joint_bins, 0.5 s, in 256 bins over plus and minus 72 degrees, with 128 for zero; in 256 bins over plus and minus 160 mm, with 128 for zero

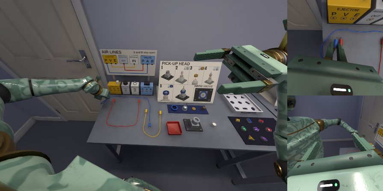R joints 61 21 -22 103 -84 100 -75, 395 -45 452, -43 90 -7, 89 44 11, 110. L joints 77 76 -95 101 -135 53 32, 504 451 66, 44 5 -89, 11 -99 0, 13. Torso joints 314. Base. Camera 151 29 572, 65 25 -71, 36 -93 0

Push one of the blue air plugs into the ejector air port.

128 128 128 128 128 128 128 255 127 119 130 117 123 135 142 0 128 128 128 128
